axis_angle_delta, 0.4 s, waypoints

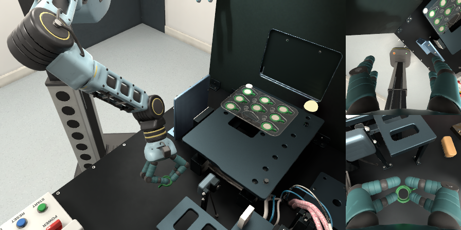R 326 -590 113, 23 -59 -78, -93 -36 0, 6, tips 19 -12 106, 19 10 105, -19 18 110, -19 -19 110. L 453 -63 443, 0 0 -100, 0 -100 0, 112, tips 19 66 131, 19 -66 131, -19 -66 131, -19 66 131. Camera 329 -1003 786, 2 72 -70, 100 -3 -1

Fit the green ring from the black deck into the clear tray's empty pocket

right position: 9.0 8.1 7.1; rotation: 0.00 -0.01 1.00 29.0; gripper: 0.6; thumb: 0.0 0.0 0.1; index: 0.0 0.0 0.0; middle: 0.0 -0.9 -0.4; ring: 0.0 0.9 -0.4
left position: 0.0 0.0 0.0; rotation: -0.63 -0.77 -0.05 0.1
